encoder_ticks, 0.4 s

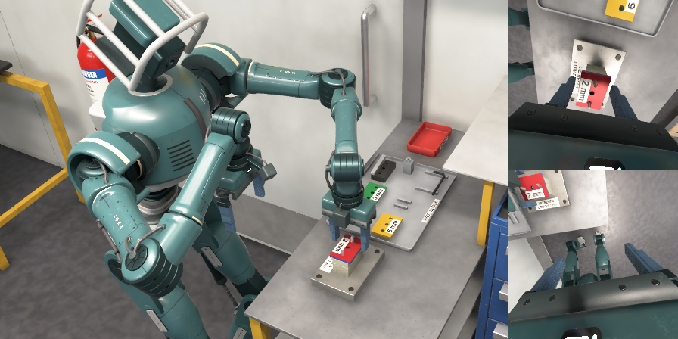R joints 89 36 -60 123 -74 114 -90, 329 -127 258, 0 0 -100, 0 -100 0, 110. L joints 86 16 -91 82 -94 88 152, 491 29 88, 0 0 -100, 100 -8 0, 63. Torso joints 418. Base. Camera 936 -938 1117, -46 65 -60, 86 49 -12
3055,2460,1363,3450,1204,3351,1027,110,3022,2231,1017,2985,979,3046,3775,63,418,0,0,2048

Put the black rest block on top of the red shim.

3055,2459,1363,3450,1204,3351,1028,110,3050,2281,1036,3035,1002,3075,3773,56,418,0,0,2048
